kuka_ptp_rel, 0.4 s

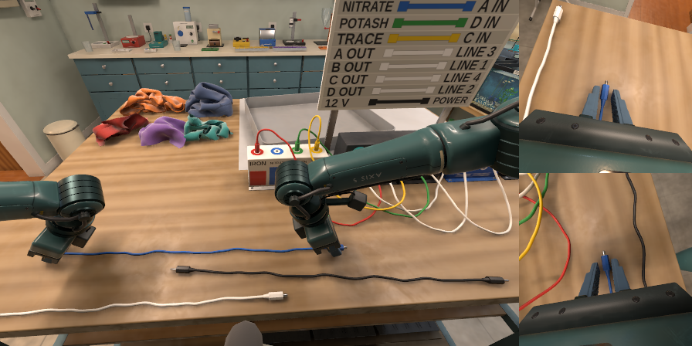R joints 98 26 -115 108 -94 97 -7, 396 -181 867, -1 -50 -87, -100 2 0, 22. L joints 104 57 -128 111 -117 94 -35, 415 416 866, 3 64 -77, 100 -5 0, 22. Torso joints 359. Base. Camera 115 -5 1299, 78 -4 -62, -6 -100 0

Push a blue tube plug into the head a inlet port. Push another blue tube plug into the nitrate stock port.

R: PTP_REL {A1 -0.04, A2 -0.05, A3 0.01, A4 -0.06, A5 0.00, A6 0.03, A7 0.04}
R: GRIP(0.5)
L: PTP_REL {A1 0.00, A2 0.07, A3 -0.09, A4 0.21, A5 -0.24, A6 -0.05, A7 -0.11}
L: GRIP(0.1)
